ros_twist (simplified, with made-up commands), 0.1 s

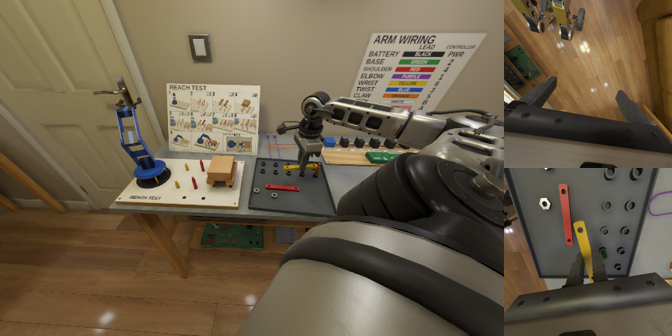R 273 -521 87, 0 0 -100, 74 -67 0, 15. L 236 327 343, 0 0 -100, 0 100 0, 110. Base. Head -48 40. Camera 96 -64 455, 51 -57 -64, -75 -67 0

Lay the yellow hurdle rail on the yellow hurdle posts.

right_twist: {linear: {x: 0.172, y: 0.144, z: 0.066}, angular: {x: -0.01, y: 0.00, z: 0.69}}
right_gripper: {position: 0.000}
left_twist: {linear: {x: 0.000, y: 0.000, z: 0.000}, angular: {x: 0.00, y: 0.00, z: 0.00}}
left_gripper: {position: 0.110}
cmd_vel: {linear: {x: 0.000, y: 0.000}, angular: {z: 0.00}}
head: {pan: 0.00, tilt: 0.00}
